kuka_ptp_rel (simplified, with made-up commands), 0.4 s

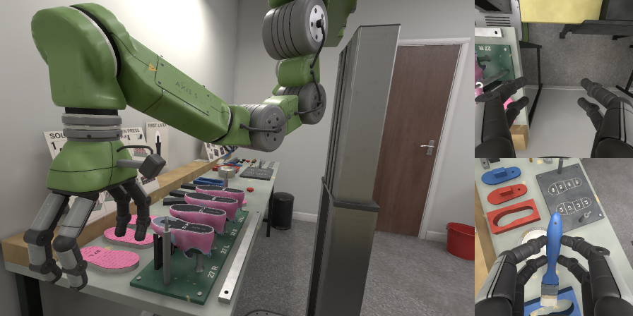R joints 39 24 41 32 6 -108 -168, 449 -655 1004, -21 -45 -87, -94 33 6, 17, tips 19 -16 146, 18 17 146, -18 12 146, -18 -18 146. L joints 58 -18 75 56 62 -150 -86, 298 538 1036, 0 0 -100, 0 100 0, 84, tips 18 50 146, 18 -50 146, -18 -51 146, -18 50 146. Torso joints 833. Base. Camera 67 752 1219, 23 -95 -18, -97 -25 5

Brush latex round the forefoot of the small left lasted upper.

R: PTP_REL {A1 0.20, A2 0.88, A3 -0.66, A4 -0.55, A5 -0.20, A6 0.49, A7 -0.26}
R: GRIP(2.0)
L: PTP_REL {A1 -0.08, A2 -0.13, A3 0.11, A4 0.06, A5 -0.01, A6 -0.03, A7 0.10}
